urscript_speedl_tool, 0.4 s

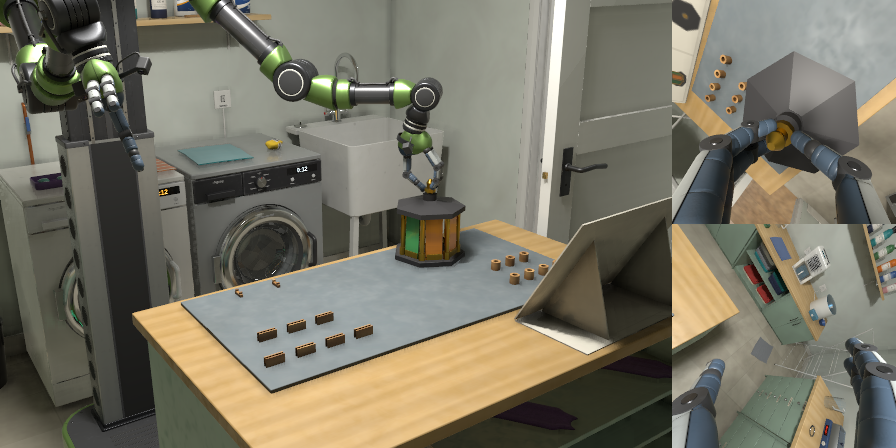R -333 225 1096, 40 59 -70, -6 -74 -67, 126, tips 0 -75 146, 12 74 147, -12 74 147. L 231 515 1815, 30 94 -14, -85 33 40, 15, tips 0 16 145, 12 -16 147, -12 -17 147. Base. Camera 1573, -1 32 95, 100 2 0

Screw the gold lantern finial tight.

speedl(in_tool([0.000, 0.000, -0.001, 0.00, 0.00, 0.00]), a=5) # right
rq_move(0) # right
set_thumb([0.000, 0.000, 0.000]) # right
set_index([0.000, 0.000, 0.000]) # right
set_middle([0.000, 0.000, 0.000]) # right
speedl(in_tool([-0.014, -0.006, 0.003, 0.02, 0.69, 1.99]), a=5) # left
rq_move(255) # left
set_thumb([0.000, 0.000, 0.000]) # left
set_index([0.000, 0.000, 0.000]) # left
set_middle([0.000, 0.000, 0.000]) # left
set_base([0.000, 0.000, 0.000])
